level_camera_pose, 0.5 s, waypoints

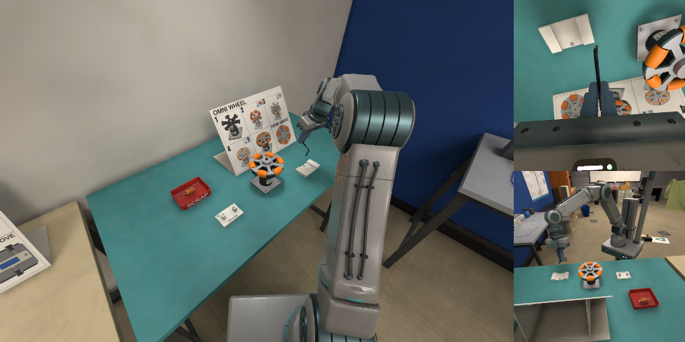R 184 448 667, -23 95 22, -82 -6 -57, 4. Base. Head -2 43. Camera 622, 0 68 73, 100 0 0
R546612417477595522418494443004 B500500500 E500500

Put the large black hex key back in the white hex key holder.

R552629421471592528498529404000
